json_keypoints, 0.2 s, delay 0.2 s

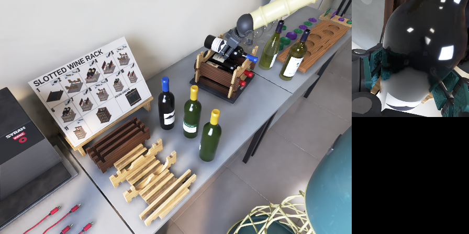R 808 -487 975, 42 -23 -88, -12 95 -30, 82. Base. Camera 276 491 1708, 43 -46 -77, -73 -68 0
{"arm": {"points": [757.6, -460.0, 1080.7, 813.9, -535.5, 990.5, 802.0, -438.7, 959.9]}, "base": [0.0, 0.0, 0.000]}

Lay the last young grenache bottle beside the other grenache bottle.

{"arm": {"points": [748.6, -456.1, 1097.7, 805.2, -531.7, 1007.6, 793.4, -434.6, 977.0]}}
